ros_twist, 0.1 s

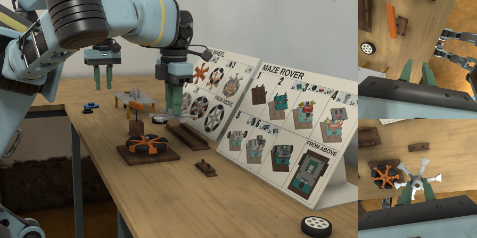R 420 -402 172, 0 0 -100, 0 -100 0, 27. L 373 20 162, 0 0 -100, -100 3 0, 26. Base. Camera -64 -1357 430, 45 86 -26, 89 -46 2

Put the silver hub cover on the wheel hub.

right_twist: {linear: {x: 0.000, y: 0.000, z: 0.000}, angular: {x: 0.00, y: 0.00, z: 0.00}}
right_gripper: {position: 0.021}
left_twist: {linear: {x: 0.000, y: 0.000, z: 0.000}, angular: {x: 0.00, y: 0.00, z: 0.00}}
left_gripper: {position: 0.026}
cmd_vel: {linear: {x: 0.001, y: 0.163}, angular: {z: 0.08}}
